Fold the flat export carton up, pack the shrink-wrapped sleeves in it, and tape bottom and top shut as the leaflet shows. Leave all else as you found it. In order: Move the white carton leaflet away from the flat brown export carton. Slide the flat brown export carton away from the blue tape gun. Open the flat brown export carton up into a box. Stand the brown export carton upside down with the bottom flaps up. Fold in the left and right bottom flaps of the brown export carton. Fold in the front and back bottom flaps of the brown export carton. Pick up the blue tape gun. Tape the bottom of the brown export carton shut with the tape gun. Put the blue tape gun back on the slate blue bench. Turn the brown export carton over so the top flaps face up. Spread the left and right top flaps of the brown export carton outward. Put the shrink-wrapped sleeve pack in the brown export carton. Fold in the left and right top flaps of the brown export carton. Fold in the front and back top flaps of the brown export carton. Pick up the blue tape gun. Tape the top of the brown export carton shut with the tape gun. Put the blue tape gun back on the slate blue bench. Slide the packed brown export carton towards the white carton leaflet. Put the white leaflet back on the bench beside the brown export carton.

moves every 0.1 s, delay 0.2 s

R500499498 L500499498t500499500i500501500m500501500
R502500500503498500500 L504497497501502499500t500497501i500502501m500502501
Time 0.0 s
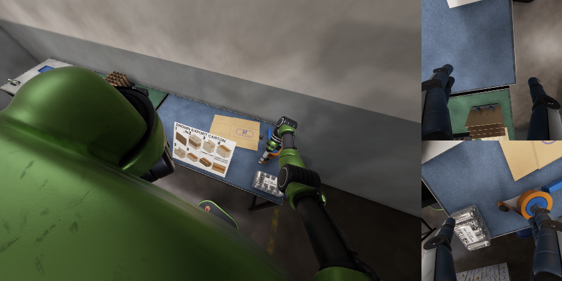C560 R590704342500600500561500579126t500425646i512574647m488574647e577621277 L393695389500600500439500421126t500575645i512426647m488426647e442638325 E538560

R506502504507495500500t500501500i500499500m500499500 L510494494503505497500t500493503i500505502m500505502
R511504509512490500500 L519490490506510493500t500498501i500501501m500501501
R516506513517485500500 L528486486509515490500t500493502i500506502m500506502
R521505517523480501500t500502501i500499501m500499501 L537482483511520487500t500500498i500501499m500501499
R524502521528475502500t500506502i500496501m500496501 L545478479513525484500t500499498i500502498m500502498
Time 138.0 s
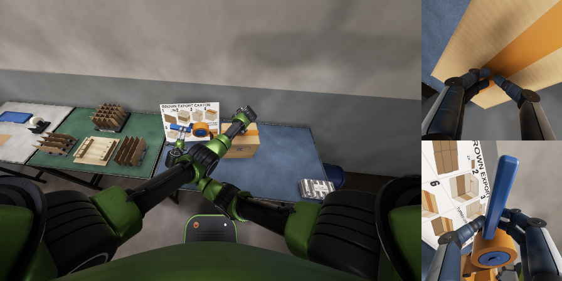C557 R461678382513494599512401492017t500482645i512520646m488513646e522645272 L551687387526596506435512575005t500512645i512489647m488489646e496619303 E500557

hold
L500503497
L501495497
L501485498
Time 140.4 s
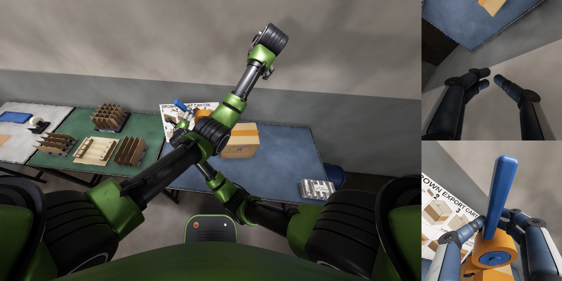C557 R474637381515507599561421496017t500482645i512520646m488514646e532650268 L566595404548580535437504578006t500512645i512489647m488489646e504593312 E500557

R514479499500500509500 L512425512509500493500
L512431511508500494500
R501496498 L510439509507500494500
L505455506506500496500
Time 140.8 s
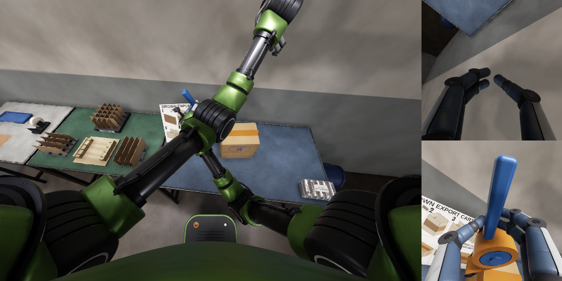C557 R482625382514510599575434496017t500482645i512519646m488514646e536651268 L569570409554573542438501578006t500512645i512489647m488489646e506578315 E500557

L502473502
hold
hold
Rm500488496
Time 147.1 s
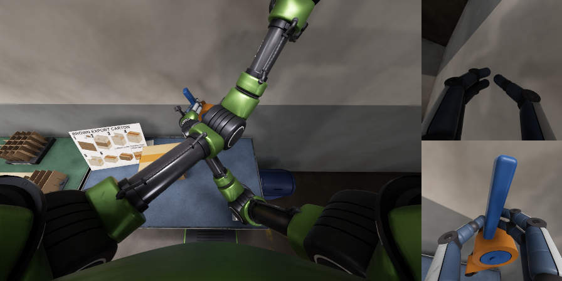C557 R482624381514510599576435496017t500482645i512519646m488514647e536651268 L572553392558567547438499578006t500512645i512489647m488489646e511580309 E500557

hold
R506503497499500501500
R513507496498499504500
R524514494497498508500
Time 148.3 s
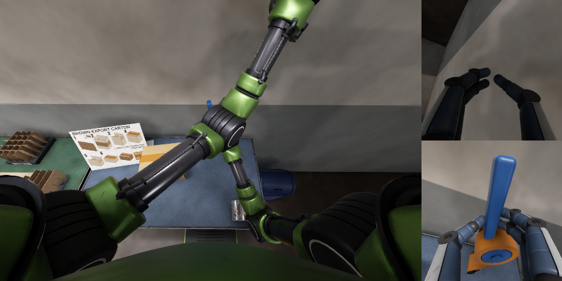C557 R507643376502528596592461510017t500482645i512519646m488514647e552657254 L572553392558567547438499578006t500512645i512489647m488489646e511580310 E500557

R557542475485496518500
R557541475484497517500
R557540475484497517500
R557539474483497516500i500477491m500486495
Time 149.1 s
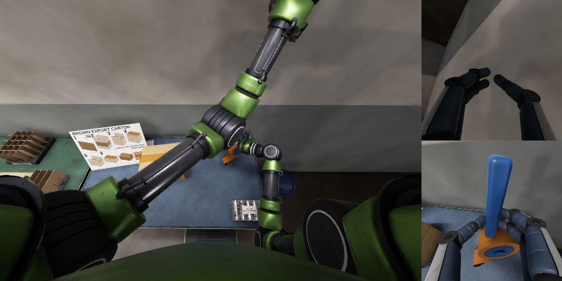C557 R544671361477555580597506524017t500483645i512518645m488515648e557658237 L572553392558567547438499578006t500512645i512489647m488489646e511580310 E500557

R554534471481497511500t500522490i500479491m500485493
R548530472483497509500
R541525474485497507500
R532519479487498505500
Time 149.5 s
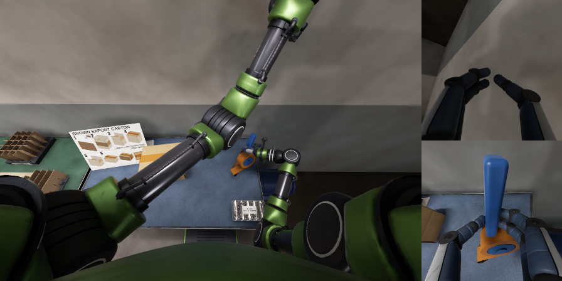C557 R564684351464567565593526525016t500483645i512517645m488515648e558658243 L572553392558567547438499578006t500512645i512489647m488489646e511580310 E500557

R524514485490498504500
R514508491493499502500i500480493m500483493
R507503495
hold
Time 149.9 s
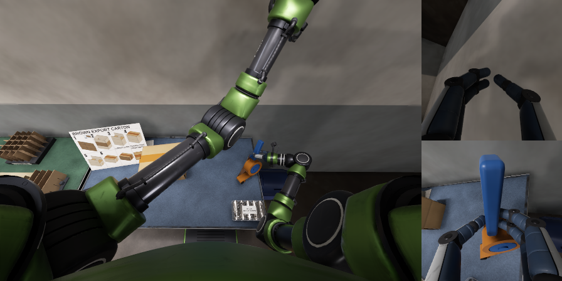C557 R574690345459571557591534524016t500483645i512517645m488516648e561658248 L572553392558567547438499578006t500512645i512489647m488489646e511580310 E500557

hold
R499498498499500500500
hold
R499499499498500501500
R498501499495501501500
R498504500491502502500
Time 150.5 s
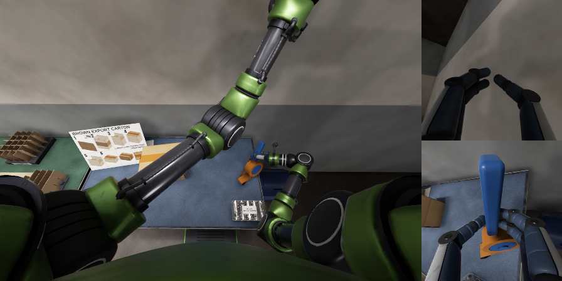C557 R574691345459572555591534523016t500483645i512517645m488516648e562657248 L572553392558567547438499578006t500512645i512489647m488489646e511580310 E500557

R498507500488503502500
R499511500484503503500
R499517500480504503500i500482493m500482492
R499525500480504503500
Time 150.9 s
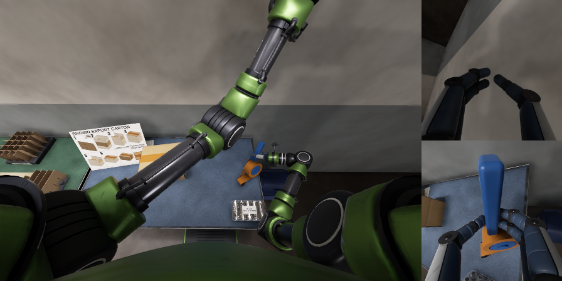C557 R574693345458576549591538518016t500483645i512516645m488516648e563657250 L572553392558567547438499578006t500512645i512489647m488489646e511580310 E500557

R498532501484503503500
R494535507486503500500
R489532518486502496500
R482529526484501492500
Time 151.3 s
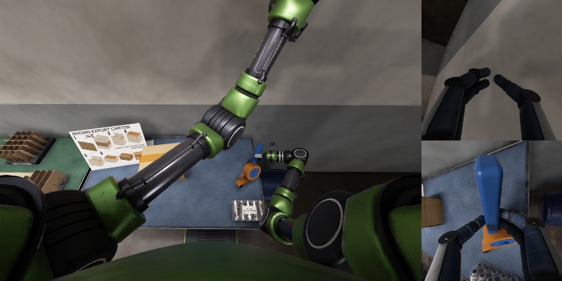C557 R574700345457583536590543507016t500483645i512516645m488516648e565657254 L572553392558567547438499578006t500512645i512489647m488489646e511580310 E500557

R476528529483499489500
R471529527484497488500
R469529525486496486500
R466529522489494485500
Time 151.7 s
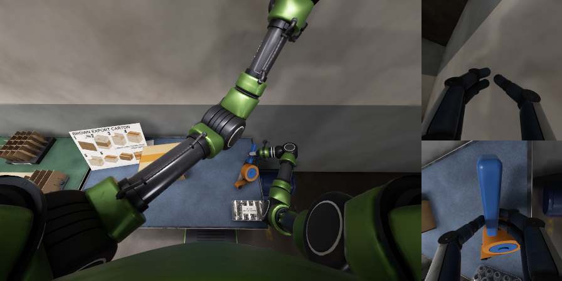C557 R569712353464591520593537499016t500483645i512516645m488515647e568654266 L572553392558567547438499578006t500512645i512489647m488489646e511580310 E500557

R464528520491493484500
R461527517493491485500
R460525515495491485500
R461522511497491487500
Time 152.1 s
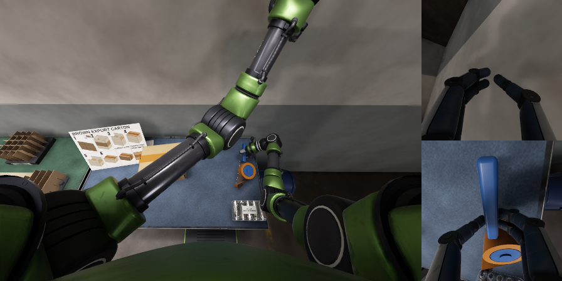C557 R560721360477597506597523501016t500483645i512516646m488515647e567652274 L572553392558567547438499578006t500512645i512489647m488489646e511580310 E500557

R466518508498491489500
R473513504500492491500
R481509502501492493500
R488505500501494496500
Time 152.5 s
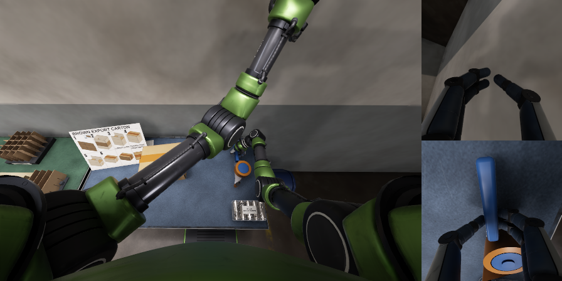C557 R548729364493600499599507510016t500483645i512516646m488516646e562648284 L572553392558567547438499578006t500512645i512489647m488489646e511580310 E500557

R494502500501496498500
hold
R498500499
hold
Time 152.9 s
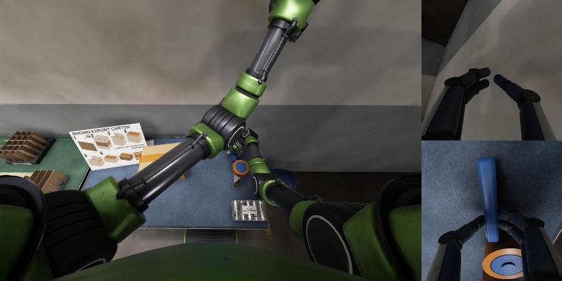C557 R544731365499600498598501518016t500483645i512516646m488516646e559647287 L572553392558567547438499578006t500512645i512489647m488489646e511580310 E500557

hold
Rt500512496i500491497m500491497
Rt500499500i500499500m500499500
Rt500498500i500501500m500501500
R499500499501500500500t500497500i500502500m500502500
Rt500497500i500503500m500503500
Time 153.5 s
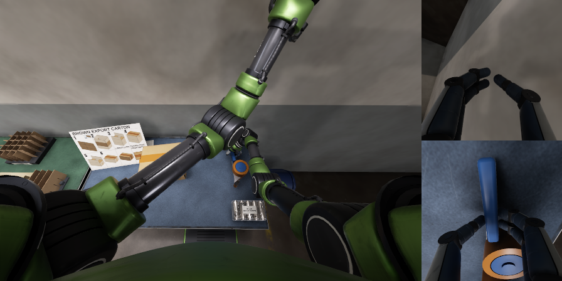C557 R544731365500600499598501518019t500481645i512517646m488517647e559647287 L572553392558567547438499578006t500512645i512489647m488489646e511580310 E500557

Rt500492500i500508500m500510500
Rt500484500i500516500m500517499
hold
R500499498t500491500i500510500m500509500
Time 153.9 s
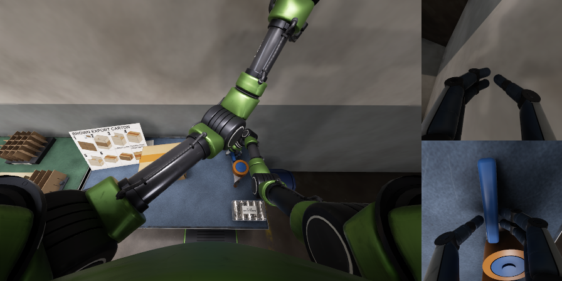C557 R544732365500600499598501518031t500475645i512523646m488524647e559647286 L572553392558567547438499578006t500512645i512489647m488489646e511580309 E500557

hold
hold
Rm500501500
R499495499
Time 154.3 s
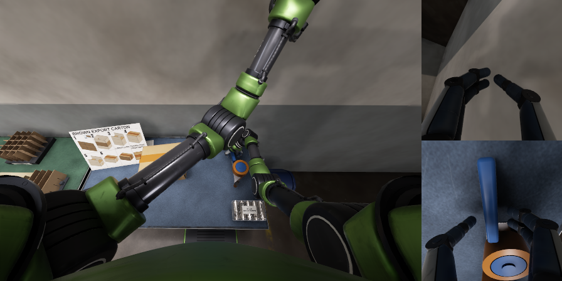C557 R544732364499600499598501518055t500463645i512536646m488535647e559647286 L572553392558567547438499578006t500512645i512489647m488489646e511580310 E500557

R499487499
R499476499
R499464498
R500455498
R501451498
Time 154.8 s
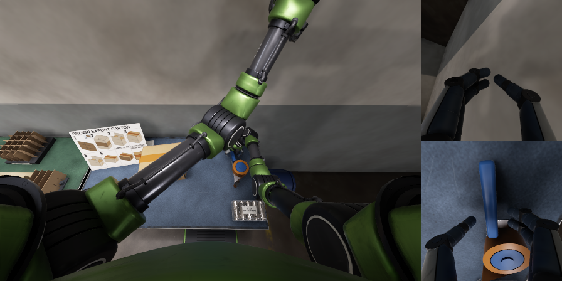C557 R544726364499600499598501518055t500463645i512536646m488536647e559648284 L572553392558567547438499578006t500512645i512489647m488489646e511580309 E500557

R501459499
R500474499
hold
hold
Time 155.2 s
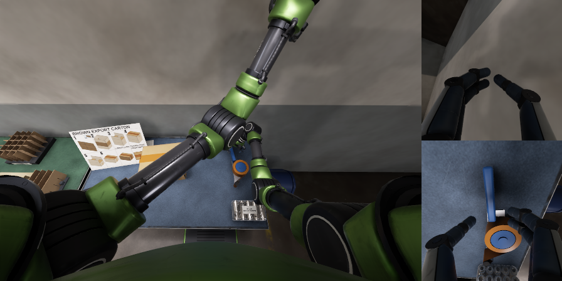C557 R544713364499600500598501518055t500463645i512536646m488536647e559649282 L572553392558567547438499578006t500512645i512489647m488489646e511580310 E500557

hold
hold
R496499498502498500500 L493506496499501500500
R492500498505495499500 L486514494498502501500
R488501497509490498500 L474526492497503502500
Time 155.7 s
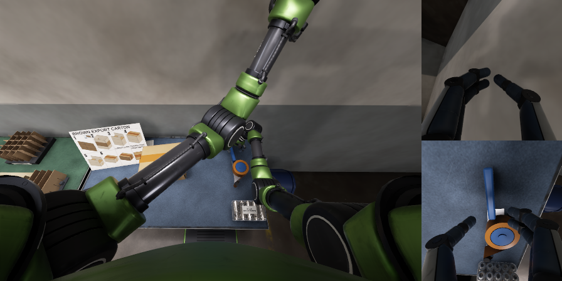C557 R544712364499600499598501518055t500463645i512536646m488536647e559649281 L572553392558567547438499578006t500512645i512489647m488489646e511580309 E500557

R484502497512486497500 L464534491496504503500t500501500i500499500m500499500
R480503495515482497500 L453544491495505503500
R477503494517479497500t500501500i500499500m500499500 L444551492493505503500i500498500m500499500
R476504493518476496500 L438554493492505502500i500499500m500499500
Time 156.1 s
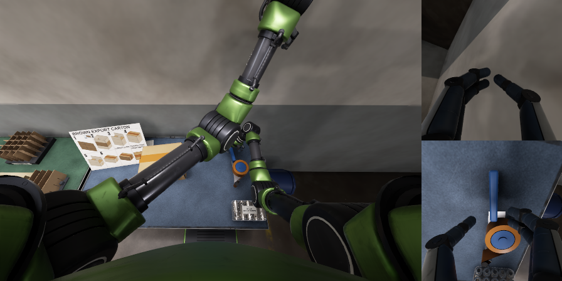C557 R541712364501600507596497527055t500463645i512536646m488536647e558651278 L566560390558569544440500580006t500512645i512489647m488489646e508588310 E500557

R476504493518475496500 L435555495492505502500t500501500i500499500m500499500
R476503493518475496500 L434553495492504502500i500499500m500499500
R477503493518475496500m500499500 L433552496492504501500t500502500i500498500m500498500
R477504494518474496500 L432549496491503500500
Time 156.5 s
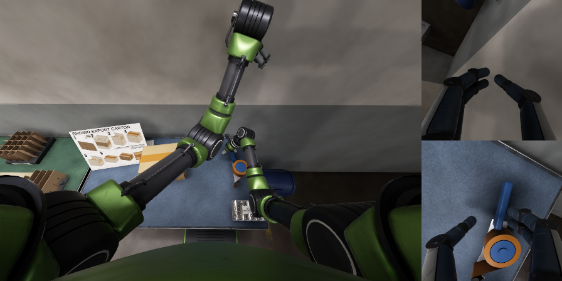C557 R534713363500596526587486548054t500464645i512535646m488535647e556653271 L548577388558573535444505583008t500513646i512488647m488488647e496605312 E500557

R477504495517474496500 L430547496491502499500t500502500i500498500m500498500
R477504494517474496500 L428544496491501498500
R478503494516474495500 L427543496491499497500t500502500i500498500m500498500
R478503494516473495500t500504500i500497500m500497500 L427543495491499496500
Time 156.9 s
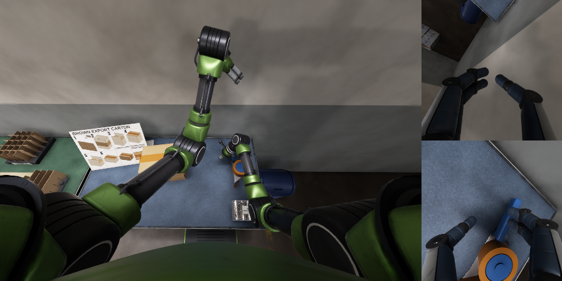C557 R527715362494590544569472567054t500464645i512535646m488535647e555655263 L527594387559576526447512584012t500515646i512486647m488486647e481618312 E500557

R478504494515473495500t500500501i500500501m500499500 L427543493491498496500t500502500i500498500m500498500
R478504494515473496500t500500501i500499500 L427543492491497495500m500498500
R479504494515473496500 L427543491491496494500t500503500i500497500m500497500
R479504495514472495500t500501500 L426543490491495492500t500502500i500498500
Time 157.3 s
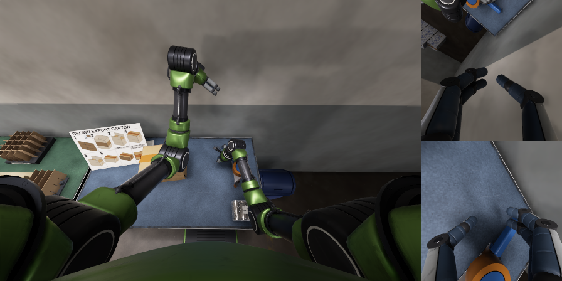C557 R520716361484581556545456577051t500466645i512534647m488533647e555656258 L504608386562576519447522582016t500517646i512484647m488484647e465628308 E500557

R479504496514472495500 L425543490491494491500t500503500i500497500m500497500
R478504496514472495500 L424542488491492489500
R479505496513472495500m500499500 L424541487491491488500t500503500i500497500m500497500
R480504495513472494500 L424539485492489487500m500498500
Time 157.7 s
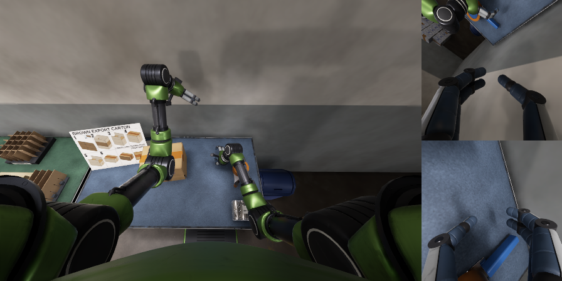C557 R512717360467572562515440578051t500466646i512533647m488534647e555657256 L477624383568572515445536575023t500520646i512481647m488481647e447639299 E500557

R480503496513472494500i500499500 L424538484492488486500t500502500i500497500m500497500
R480503496512472494500 L424537481493486485500m500498500
R480504497512472494500 L425537478493485484500t500503500i500497500m500497500
R480504497511472494500 L427539476494483484500
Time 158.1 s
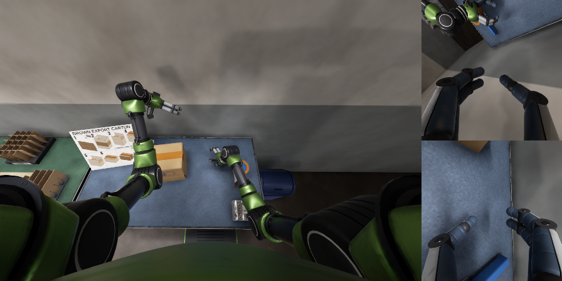C557 R506718359454566560491430571050t500466646i512533647m488533647e555657256 L456635380575564517443550566027t500523646i512479647m488478647e438643292 E500557

R480504497511471494500t500502500m500499500 L429540476494482483500t500503500i500497500m500497500
R481504497511471494500t500501500 L430542477494481483500
R481503497511471493500 L430543477494480483500t500502500i500497500m500498500
R481503497510471493500 L432546476495478484500t500502500i500498500m500498500
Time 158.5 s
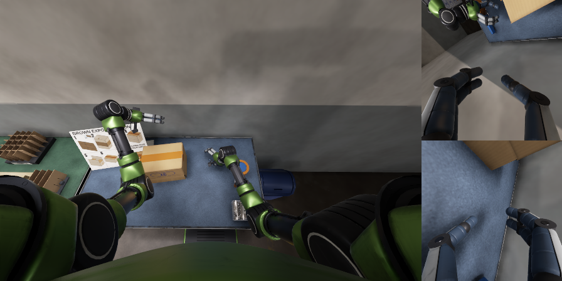C557 R499720358441562551466423554050t500466646i512533647m488533647e554656258 L432647373582551526444564552033t500526646i512476647m488475647e430648281 E500557

R481503496510472493500t500501500i500499500 L434549474495477485500t500503500i500498500m500498500
R481502497509472493500 L438553473494477486500t500502500m500498500
R481502497509471493500 L443557473494477487500t500502500i500498500m500498500
R480502498509471492500 L448561472493478488500
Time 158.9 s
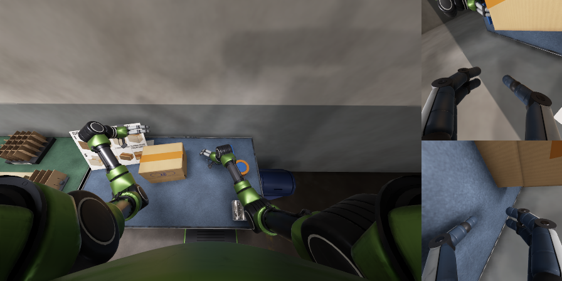C557 R492721357431562537446422530049t500467646i512533647m488532647e552655262 L409662366582537543447578534039t500528646i512473647m488473647e425650271 E500557

R480503498509471492500i500499500m500499500 L453565471491479490500t500501500i500498500m500498500
R480503498509471492500 L460569471490480492500t500501500
R480503498509471492500 L468572470488482494500t500501500
R480502498509471492500 L477575470487485497500i500499500
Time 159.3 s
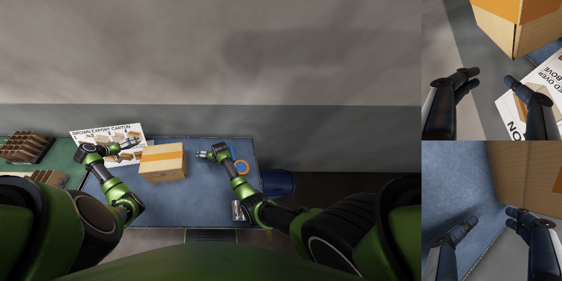C557 R485722356427566519433426499047t500467646i512532647m488532647e548653269 L389684357573529561454588513043t500530646i512471647m488471647e422651264 E500557

R481502498508472492500i500499500m500499500 L485576471485489499500
R482501498508474492500 L494571474485493501500
R485502498506477493500 L501562478486496503500
R487501498505481494500 L505549483488498503500
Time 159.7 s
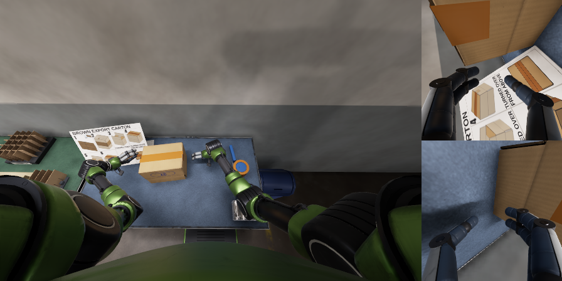C557 R478724355430571502432433470047t500467646i512531647m488531647e543651275 L381708348564535568458590493044t500531646i512470647m488470647e421651263 E500557

R491500499504486495500 L506537487490499503500
L504522492
R498499499 L503510495
hold
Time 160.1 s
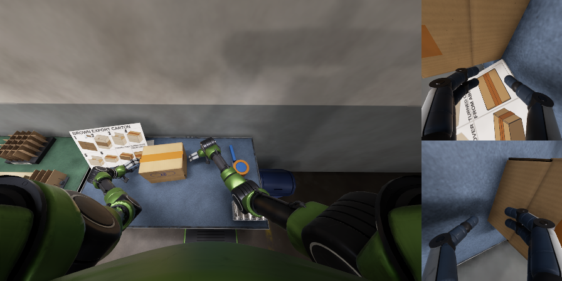C557 R474724355435576492435440453046t500467646i512531647m488531647e540649278 L382724343562545564456588481044t500531646i512470647m488470647e420651263 E500557

hold
hold
hold
hold
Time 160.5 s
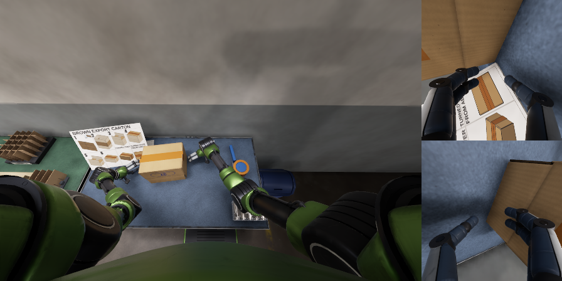C557 R474724355436577491436441451046t500467646i512531647m488531647e539649278 L382726342561547564455587479044t500531646i512470647m488470647e420651263 E500557

R502499500
L503499500
hold
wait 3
R497502500501499500500 L510500502
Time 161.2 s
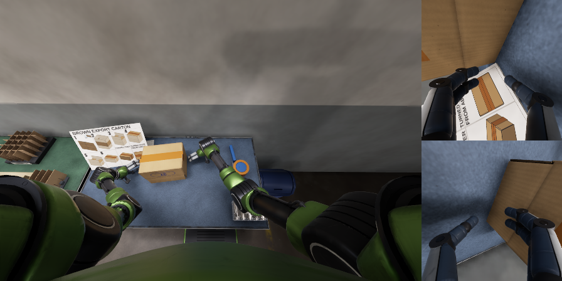C557 R474724355436576491436441451046t500467646i512531647m488531647e539649278 L383726343561547564455587479044t500531646i512470647m488470647e420651263 E500557

R492505500 L519501504
R488504499 L523501504
R487502498 L521500503500501501500
R488500498 L516500501
L512500501
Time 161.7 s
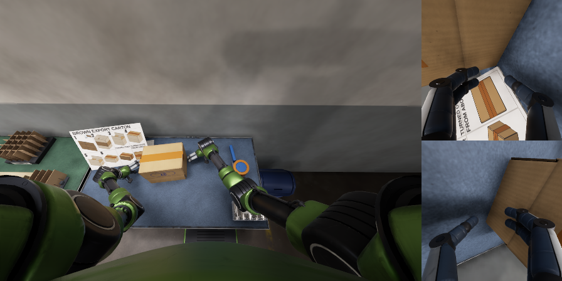C557 R471726355436577491436441450046t500467646i512531647m488531647e537647280 L388727344561547563455587479044t500531646i512470647m488470647e425652262 E500557

R500499498 L512499501500500500500
R508498499 L516500501
R515498501m500504501 L521500501
R519498501m500505501 L524499502i500496501
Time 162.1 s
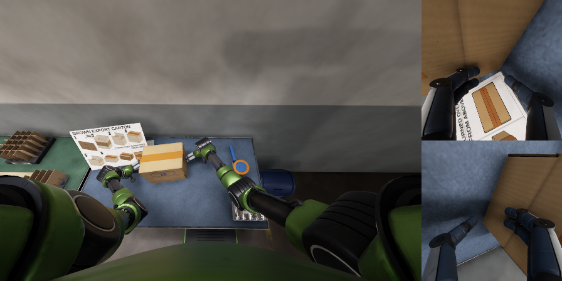C557 R469726355436577491436441450045t500467646i512531647m488527646e537647280 L391727345561547563455587479043t500531646i512472646m488470647e426653261 E500557

R517496499m500507501 L521496500
R512491496 L516492497i500495501
R507484495m500509501 L510484495i500493502
R504476495 L508476495i500492502
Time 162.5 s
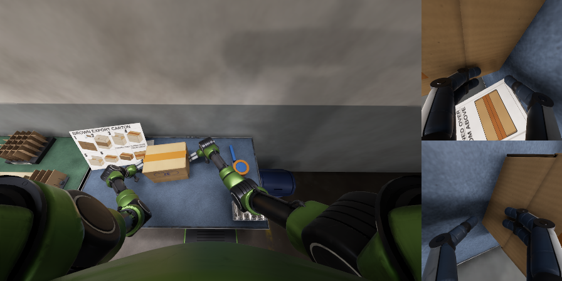C557 R474725355436576491436441450044t500467646i512531647m488526646e539648278 L396726345561547563455587479042t500531646i512474646m488470647e430654259 E500557

R503470497m500510501 L507469497i500491502
R503467498m500511501 L508467499
R503466501 L508465501i500490502
R503465503500499500500m500511501 L508465501i500489502
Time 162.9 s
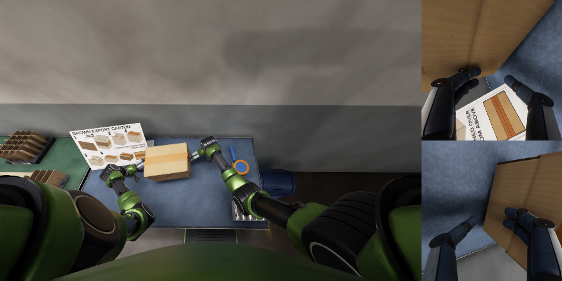C557 R476719354436577491436441450044t500467646i512531647m488527646e542650275 L399720344561547563455587479042t500531646i512474646m488470647e434656256 E500557

R503465503m500511501 L508465501i500488502
R502465503m500512501 L508465502
R502467502m500512502 L507466504i500487502
R502470501m500512502 L508470504
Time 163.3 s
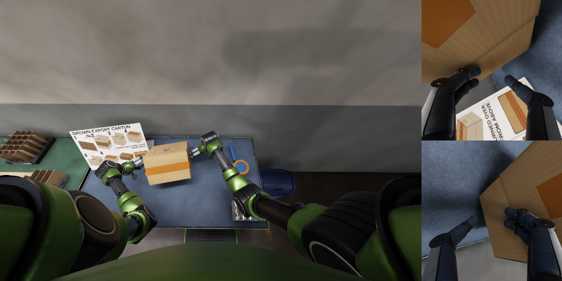C557 R478707355436576491437441450045t500467646i512531647m488528646e543651274 L400708344561548563455587479043t500531646i512473646m488470647e437656254 E500557

R503477498m500513502 L508478500i500487502
R503485495m500513502 L509487496i500486502
R504493492m500514502 L509494493
R504498491 L509499491i500486502
